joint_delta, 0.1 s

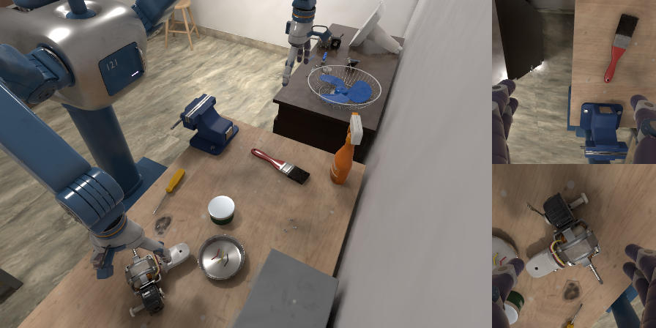R joints 143 32 83 -29 -57 143, 568 -432 130, 1 0 -100, -84 -54 -1, 116, tips 0 -67 145, 12 66 147, -12 66 147. L joints 135 0 50 0 -84 90, 663 225 281, 0 0 -100, 0 -100 0, 126, tips 0 75 145, 12 -74 147, -12 -74 147. Torso joints 655. Camera 889 -551 726, -30 60 -74, 89 46 2

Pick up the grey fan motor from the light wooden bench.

R493501501500508501499t500502500i500498500m500498500 L499500499500499500500
